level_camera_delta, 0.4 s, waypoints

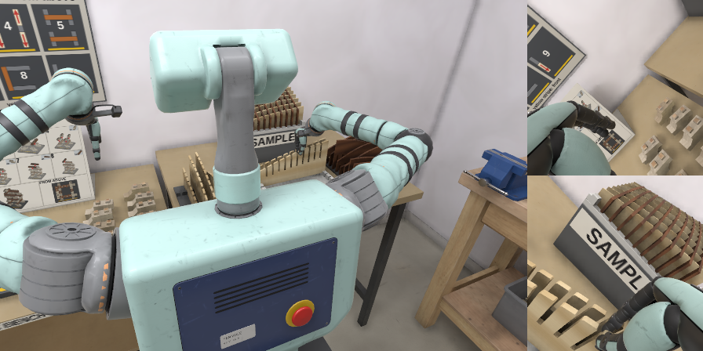R 150 534 1051, -3 100 4, -37 -5 93, 0, tips 13 32 105, 14 46 106, 5 38 53. L -406 395 754, 0 100 0, 40 0 -92, 81, tips 13 10 103, 18 -89 104, 3 -89 105. Base. Camera 658, 2 52 85, 100 -4 0

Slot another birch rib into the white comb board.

R502504501499500502500t501511496i501489496m500500500 L499500499500500500500 B500500500
